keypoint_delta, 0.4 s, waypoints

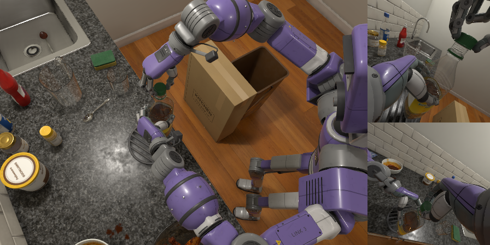R -28 627 394, -2 100 -7, -92 -5 -39, 28, tips 16 23 124, 24 64 126, 7 66 125, -10 43 56. L -32 767 388, 31 50 81, 93 0 -36, 71, tips 14 -2 125, 21 -87 125, 3 -87 126, -13 -87 122. Camera 947, 6 91 42, 100 -6 0

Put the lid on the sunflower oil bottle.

R501503500486499493514501505t504538486i497481493m499482492r500500500 L500498500487501505514501494t504461495i500522498m501511498r500505500
